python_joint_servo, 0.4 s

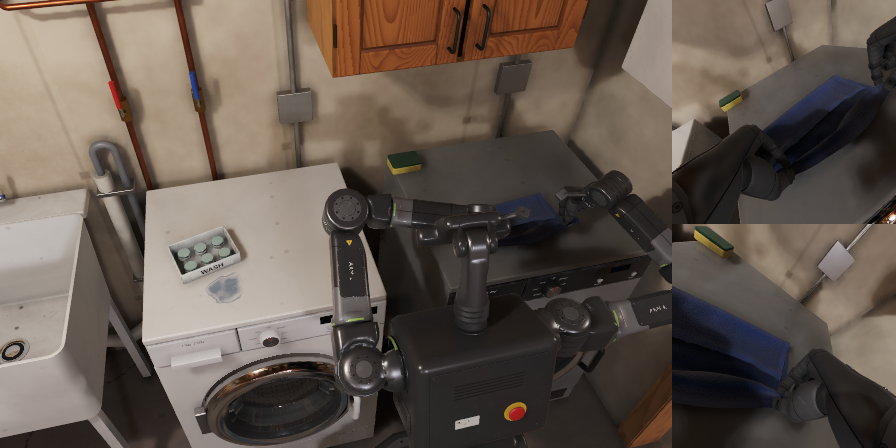R joints 108 94 -64 119 -98 83 -146, 449 -446 51, 1 0 -100, 99 -16 1, 0, tips 15 36 126, 16 54 126, 6 44 75, -10 40 66, -21 39 59. L joints 135 -3 -90 103 77 -75 108, 419 -195 49, -4 -26 -97, -99 16 0, 0, tips 17 -40 123, 16 -57 124, 7 -45 62, -10 -43 56, -22 -42 51. Torso joints 104. Camera -442 386 1081, 69 -15 -70, -23 -97 -1
right.servo_j([1.892, 1.645, -1.117, 2.074, -1.707, 1.442, -2.557])
right.gripper.move(0.000)
right.move_thumb(0.015, 0.036, 0.126)
right.move_index(0.016, 0.054, 0.126)
right.move_middle(0.006, 0.044, 0.075)
right.move_ring(-0.010, 0.040, 0.066)
right.move_little(-0.021, 0.039, 0.059)
left.servo_j([2.362, -0.055, -1.575, 1.797, 1.348, -1.308, 1.888])
left.gripper.move(0.000)
left.move_thumb(0.017, -0.040, 0.123)
left.move_index(0.016, -0.057, 0.124)
left.move_middle(0.007, -0.045, 0.062)
left.move_ring(-0.010, -0.043, 0.056)
left.move_little(-0.022, -0.042, 0.051)
torso.move(0.104)

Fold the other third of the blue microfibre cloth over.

right.servo_j([1.884, 1.426, -1.091, 1.888, -1.791, 1.500, -2.558])
right.gripper.move(0.001)
right.move_thumb(0.018, 0.069, 0.111)
right.move_index(0.022, 0.022, 0.110)
right.move_middle(0.007, 0.044, 0.070)
right.move_ring(-0.010, 0.040, 0.062)
right.move_little(-0.021, 0.039, 0.056)
left.servo_j([2.329, -0.009, -1.594, 1.639, 1.372, -1.252, 1.684])
left.move_thumb(0.019, -0.064, 0.112)
left.move_index(0.021, -0.033, 0.112)
left.move_middle(0.006, -0.045, 0.063)
left.move_ring(-0.010, -0.043, 0.055)
left.move_little(-0.021, -0.042, 0.051)
